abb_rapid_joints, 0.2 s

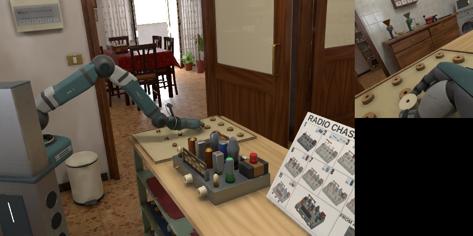R joints 52 56 92 -36 72, 547 -556 852, 86 -17 -47, -19 -98 -1, 14, tips 15 27 124, 15 67 125, 6 44 64. Torso joints 575. Base. Camera -973 -884 1422, 91 26 -32, 25 -97 -8
MoveAbsJ [51.6,55.5,92.5,-35.6,72.3], vmax, fine, tool0;
g_MoveTo 13.7;
Set_thumb [15.2,26.8,124.2];
Set_index [15.0,66.9,125.3];
Set_middle [6.4,44.1,64.1];
Set_torso [574.9];
Set_base [0.0,0.0,0.0];

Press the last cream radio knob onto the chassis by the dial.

MoveAbsJ [51.8,52.6,92.6,-29.5,69.1], vmax, fine, tool0;
g_MoveTo 0.4;
Set_thumb [16.1,37.4,121.3];
Set_index [16.5,56.3,122.5];
Set_middle [6.3,44.9,63.4];
Set_base [0.1,0.0,0.0];
